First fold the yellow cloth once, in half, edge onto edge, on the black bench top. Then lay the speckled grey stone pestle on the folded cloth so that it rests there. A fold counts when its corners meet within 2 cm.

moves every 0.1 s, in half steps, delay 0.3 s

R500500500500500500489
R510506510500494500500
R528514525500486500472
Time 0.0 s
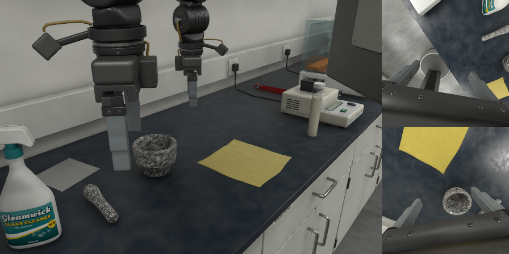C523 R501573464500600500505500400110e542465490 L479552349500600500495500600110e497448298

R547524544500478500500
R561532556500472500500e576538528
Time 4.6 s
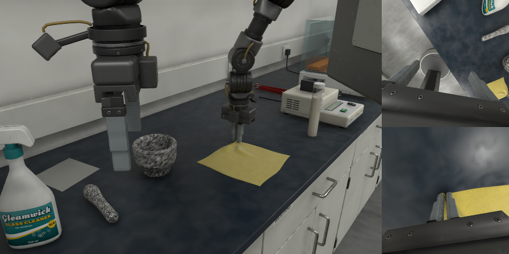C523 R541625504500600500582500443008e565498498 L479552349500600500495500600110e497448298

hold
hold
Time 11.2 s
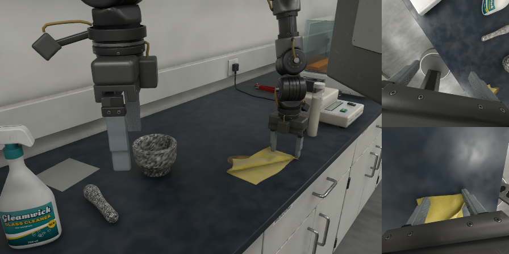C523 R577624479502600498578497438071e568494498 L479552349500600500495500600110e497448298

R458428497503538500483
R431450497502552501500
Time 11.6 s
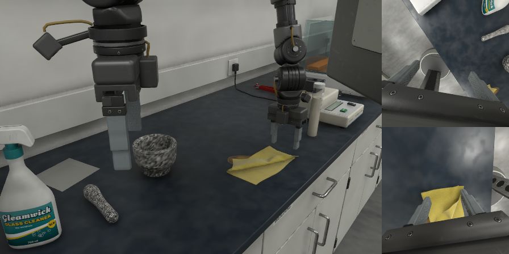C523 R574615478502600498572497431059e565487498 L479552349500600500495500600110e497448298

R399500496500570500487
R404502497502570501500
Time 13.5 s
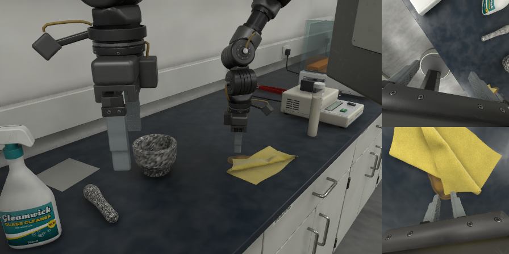C523 R536618470500600500487500401024e564499498 L479552349500600500495500600110e497448298

R500512503
R500504503500500500492
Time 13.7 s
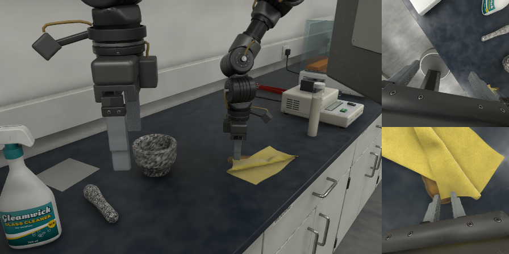C523 R535622468500600500489500401024e564505497 L479552349500600500495500600110e497448298

R500504500
R500504497500500500496
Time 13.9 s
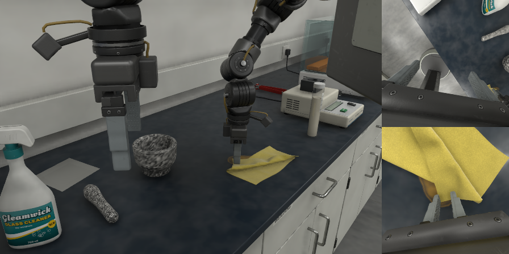C523 R536625468500600500490500401024e565507496 L479552349500600500495500600110e497448298

hold
R499504494500500500497
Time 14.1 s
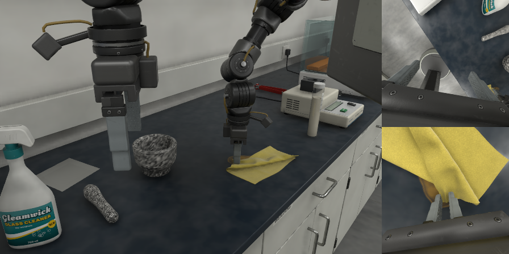C523 R536625468500600500490500401016e565507496 L479552349500600500495500600110e497448298

R500504493
R500504493500500500497
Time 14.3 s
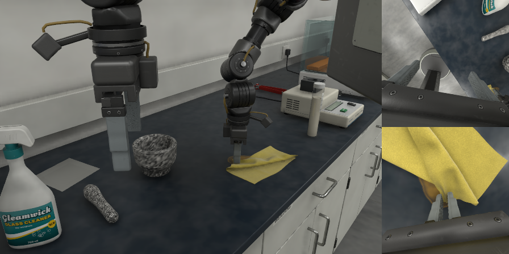C523 R536625468500600500490500401012e565507496 L479552349500600500495500600110e497448298

R500504493
R500504493500500500504
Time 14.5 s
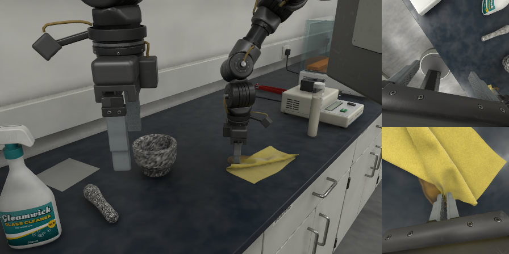C523 R536625468500600500490500401008e565508496 L479552349500600500495500600110e497448298

hold
hold
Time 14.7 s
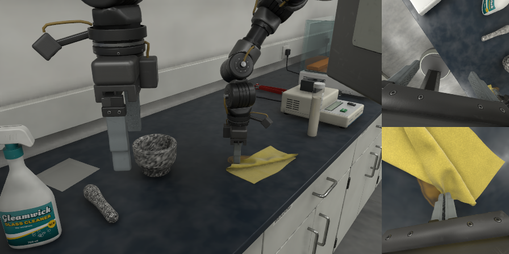C523 R535625467500600500490500401002e565508496 L479552349500600500495500600110e497448298

hold
R500504497500500500495
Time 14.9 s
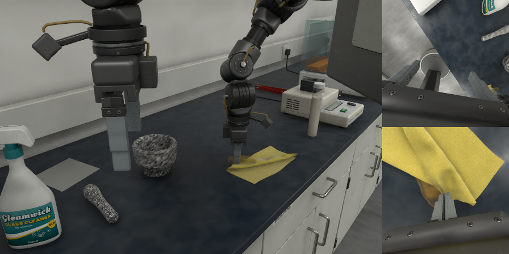C523 R535625466500600500490500401002e565508496 L479552349500600500495500600110e497448298

hold
hold
hold
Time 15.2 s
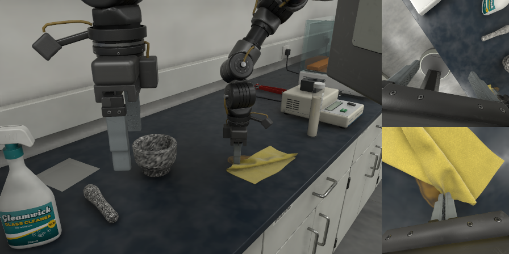C523 R535625466500600500490500401003e565508496 L479552349500600500495500600110e497448298

hold
hold
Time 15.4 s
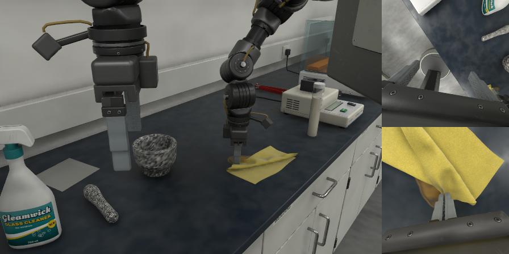C523 R535625466500600500490500401002e565509496 L479552349500600500495500600110e497448298

R502488497500498500500
R502472494500490500500
R506454485500472500500
R508442471500454500500
R516444450500440500500
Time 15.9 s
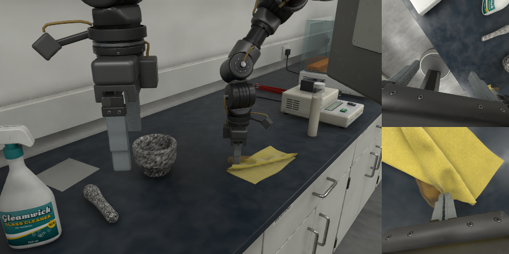C523 R535624466500600500490500400002e565508496 L479552349500600500495500600110e497448298

R522456435500434500500
R525478427500430500500
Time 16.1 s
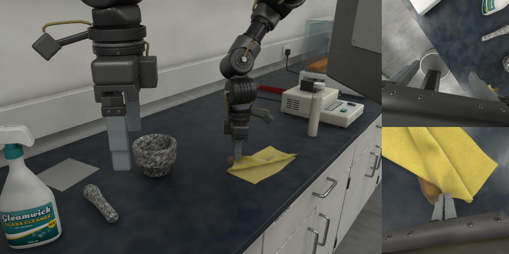C523 R536620465500600500499500400002e564504497 L479552349500600500495500600110e497448298

R523498430498432499500
R519510440498438499500
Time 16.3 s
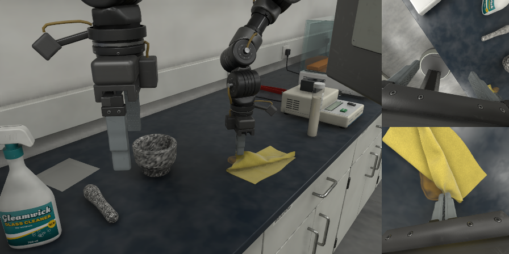C523 R537614460500600500519500402002e564501497 L479552349500600500495500600110e497448298

R514512456500450500500
R508508476500472500500
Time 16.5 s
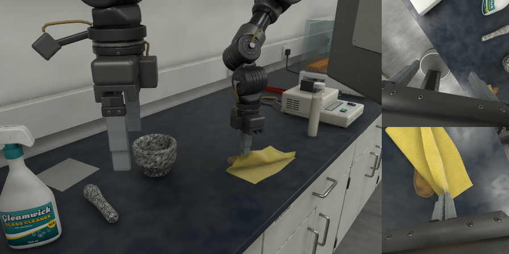C523 R540611453500600500543501410002e564503497 L479552349500600500495500600110e497448298

hold
R501500498500498500500
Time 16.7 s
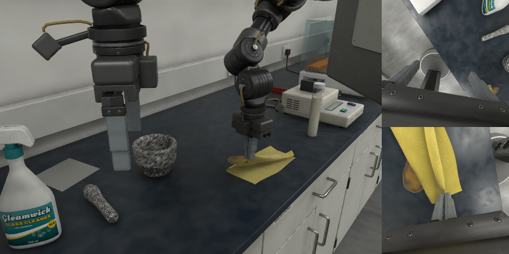C523 R542612446500600500562500422002e564509496 L479552349500600500495500600110e497448298

hold
hold
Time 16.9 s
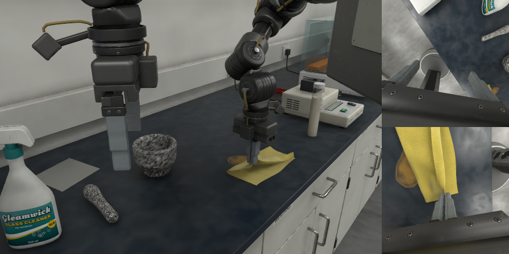C523 R543613444500600500571500430002e564513495 L479552349500600500495500600110e497448298

R507508487
R510518475
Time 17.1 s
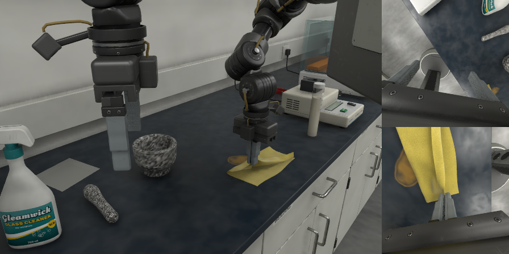C523 R543613443500600500572500430002e563513495 L479552349500600500495500600110e497448298

R512530474
R508538481
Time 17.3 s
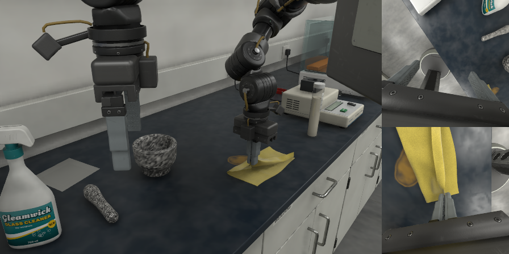C523 R543613443500600500572500430002e564513495 L479552349500600500495500600110e497448298

R505536489
R504530495500500500522
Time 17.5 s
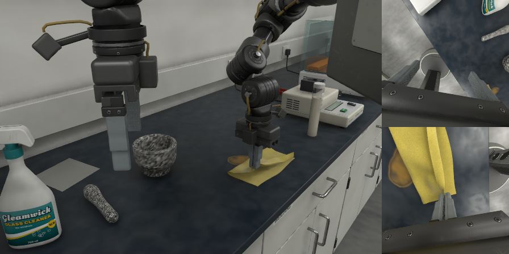C523 R544615440500600500572500430002e564516494 L479552349500600500495500600110e497448298

R501516498
hold
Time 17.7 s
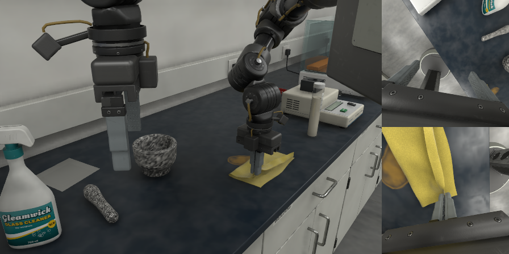C523 R545620439500600500572500430002e564520493 L479552349500600500495500600110e497448298

R500500500
R500496500
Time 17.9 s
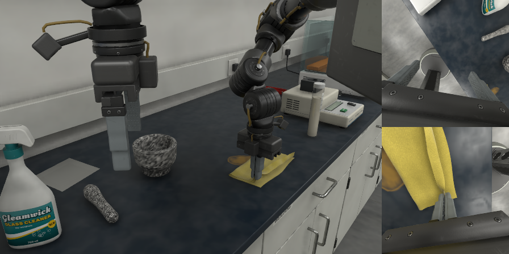C523 R545622439500600500572500430010e565523492 L479552349500600500495500600110e497448298

R499480502
R494464505500500500486
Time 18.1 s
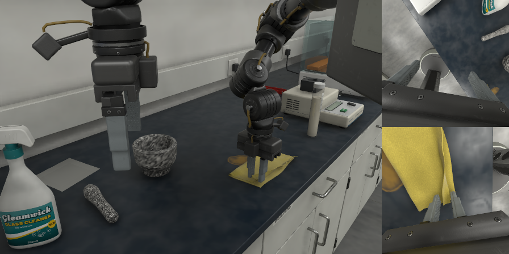C523 R545623438500600500572500430024e565523492 L479552349500600500495500600110e497448298

R476470522
R460490538500500500483
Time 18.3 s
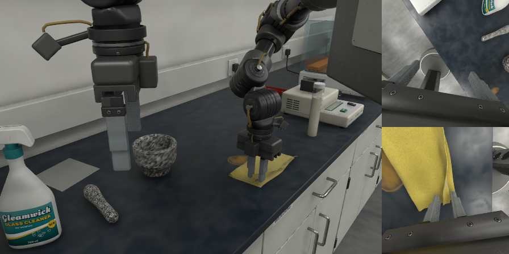C523 R545622438500600500572500430024e565523492 L479552349500600500495500600110e497448298

R461518536497500498500
R476536522496500495500
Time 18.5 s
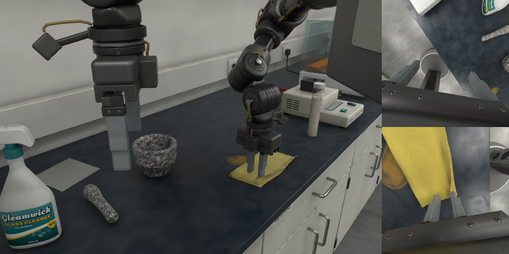C523 R544618439500600500572500430018e564521493 L479552349500600500495500600110e497448298

R491538509
R499530502498500499516
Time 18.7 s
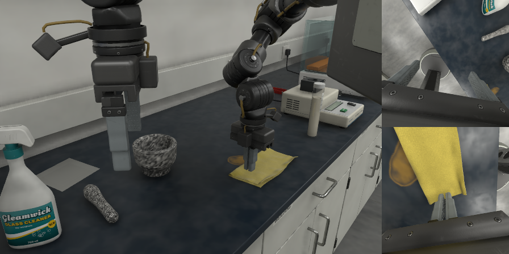C523 R540618444500600500572500430004e563518494 L479552349500600500495500600110e497448298

R507516493
R511504488500500500531
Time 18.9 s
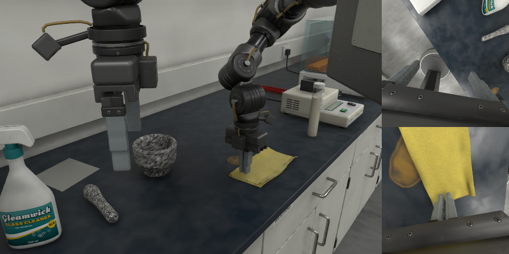C523 R538622446502600498572497430004e563519493 L479552349500600500495500600110e497448298

R512502487
R513502489500500500525
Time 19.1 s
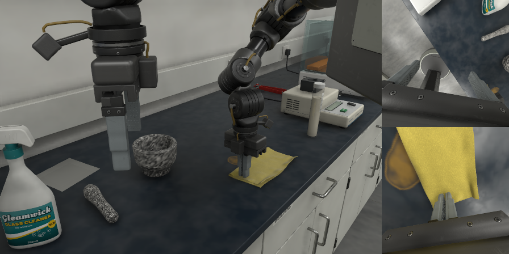C523 R538625446502600497572497430004e563521493 L479552349500600500495500600110e497448298

R514502488500500500500
R515502486500500500517
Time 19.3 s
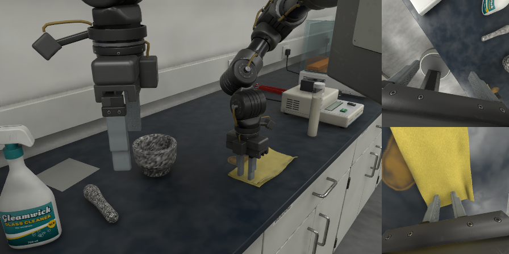C523 R539625444502600498572497430032e564521492 L479552349500600500495500600110e497448298

R516502485
R514502488
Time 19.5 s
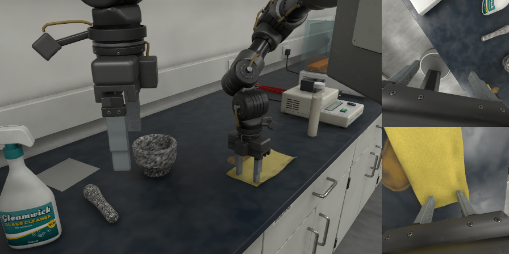C523 R541625443502600498572497430050e564522492 L479552349500600500495500600110e497448298

R510502490
hold
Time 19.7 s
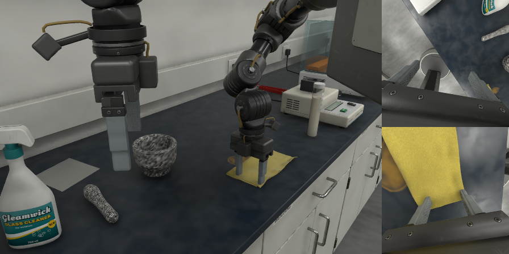C523 R542625442502600498572497430066e564522492 L479552349500600500495500600110e497448298

hold
hold
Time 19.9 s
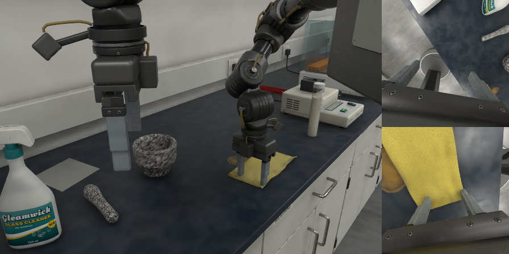C523 R543625441502600498572497430066e565523492 L479552349500600500495500600110e497448298

R500474500
R494444498
R470424491498504499500
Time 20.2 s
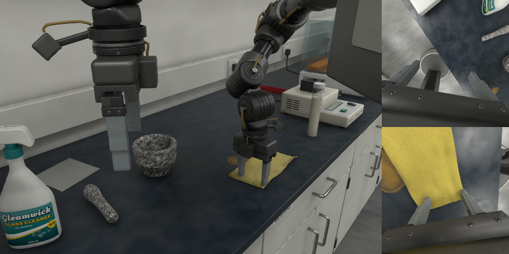C523 R543625440502600498572497430066e565523492 L479552349500600500495500600110e497448298

R445424485500510497500
R421442480499520494500e433516484
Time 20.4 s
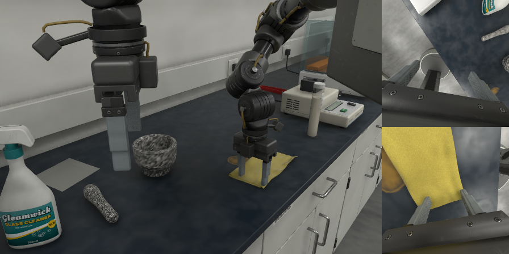C523 R543623440502600498572497430066e565522492 L479552349500600500495500600110e497448298

R402462476499532494500e414520475
R392480472497542493500e408516470
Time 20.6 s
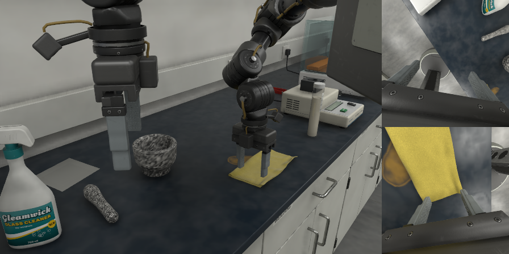C523 R541615440502600497571497430066e562519493 L479552349500600500495500600110e497448298

R389490472497546490497e407510468
R392496472495550489500e410500467
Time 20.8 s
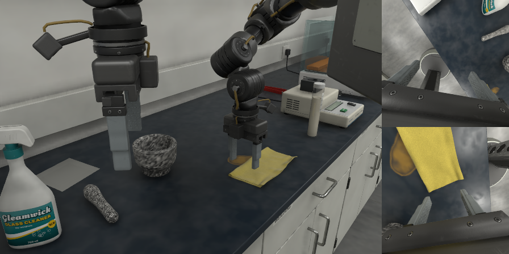C523 R534609438503600497567495426066e556520492 L479552349500600500495500600110e497448298

R391498470495556489500e413492467
R393500470497558490500e417486465
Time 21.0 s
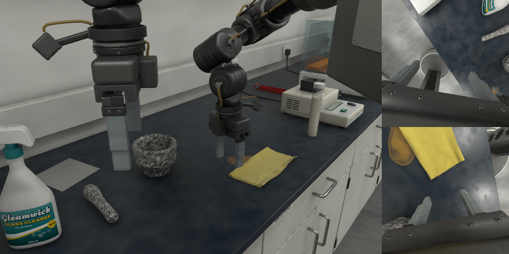C523 R523607435505600495555493417066e547522489 L479552349500600500495500600110e497448298

R391498470496560492500e419482461
R392500472494560491500e425480461 L500500500
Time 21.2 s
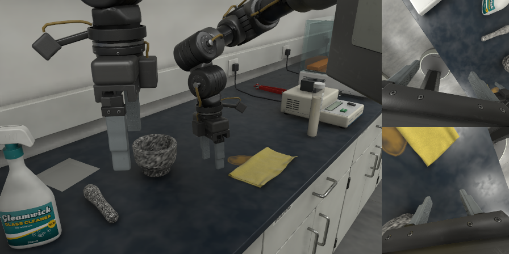C523 R512606432508599492539490409063e538522485 L479552349500600500495500600110e496448298

R391500470494562491500e431492455
R391500470495560489500e437506447
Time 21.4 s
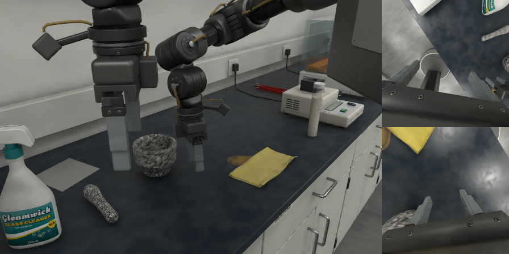C523 R500606429509599489519488403063e529521482 L479552349500600500495500600110e497448298

R391502470497560490497e441512442
R389504469496558492500
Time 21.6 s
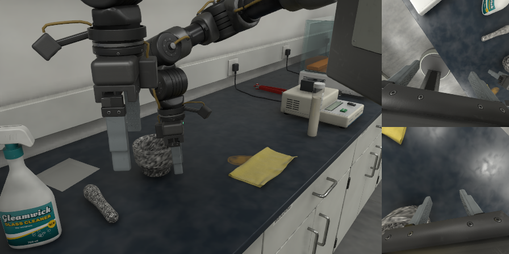C523 R489606426510598485497486401063e521519478 L479552349500600500495500600110e497448298

R392508472496554492500
R397508472496550492500
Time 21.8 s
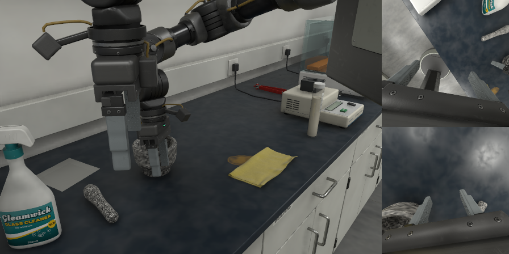C523 R478606423511598481475484404063e514519472 L479552349500600500495500600110e497448298

R401508473497546493500
R419510479498540496500
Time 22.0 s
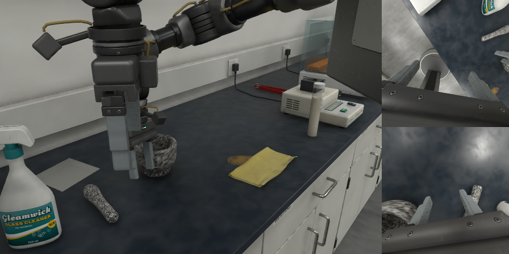C523 R467607420510597478455484412060e508521466 L479552349500600500495500600110e497448298

R442508485500532497500
R470504493500520497500
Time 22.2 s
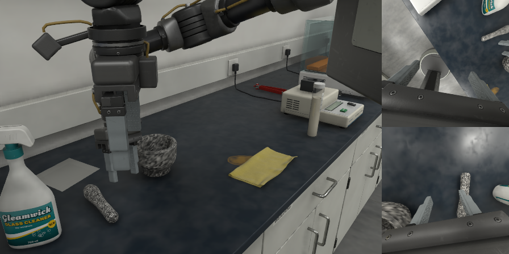C523 R456608417509596474439485422060e502522458 L479552349500600500495500600110e497448298

R490500497
hold
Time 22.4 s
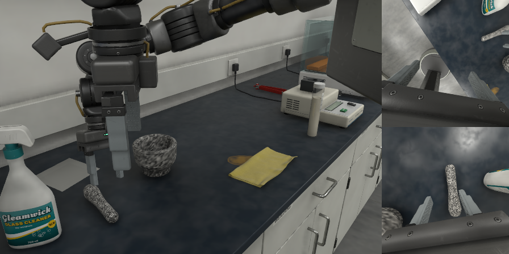C523 R447608414507596472428486432060e496522450 L479552349500600500495500600110e497448298

hold
R497520493502498501500
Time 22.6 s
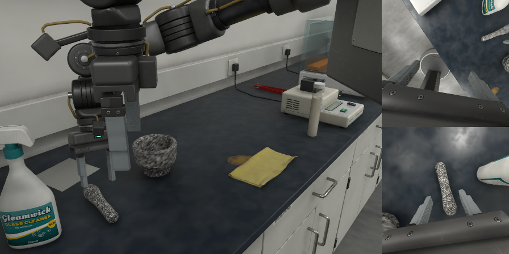C523 R443609413506596471422486439060e494522446 L479552349500600500495500600110e497448298

R495540484500496500500
R495554479500496500500
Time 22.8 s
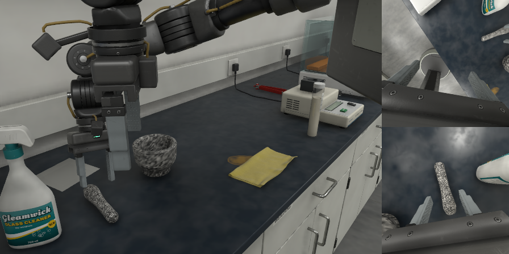C523 R443609413506596471422486439060e494522446 L479552349500600500495500600110e497448298

R495554484
R500548490502498501500
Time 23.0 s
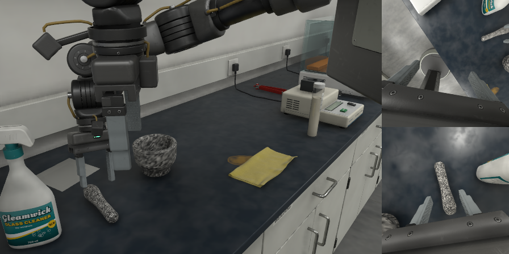C523 R443610413506596471422486439060e494523445 L479552349500600500495500600110e497448298

R502534494500498500486
R501518498
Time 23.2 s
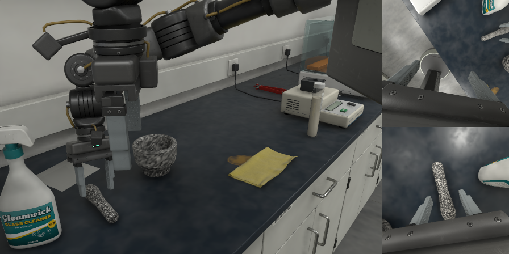C523 R442616411506596471423486438060e492525440 L479552349500600500495500600110e497448298

R503508502500500500472
R505504504
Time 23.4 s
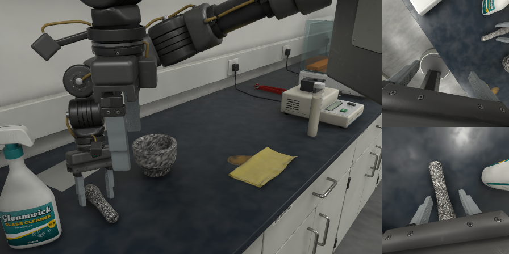C523 R442621410506596472423487437060e491528435 L479552349500600500495500600110e497448298

R505502504
hold
